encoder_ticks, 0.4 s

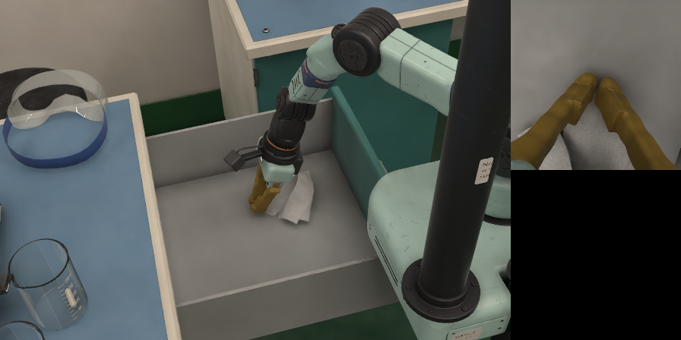R joints -37 68 83 45 22 -91, 330 280 16, 1 34 -94, 100 -4 0, 2. Torso joints 580. Camera -449 408 889, 70 -11 -71, -23 -97 -7
1623,2825,2992,2557,2296,1013,2,580

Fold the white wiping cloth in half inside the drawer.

1614,2840,2956,2513,2287,1130,6,579
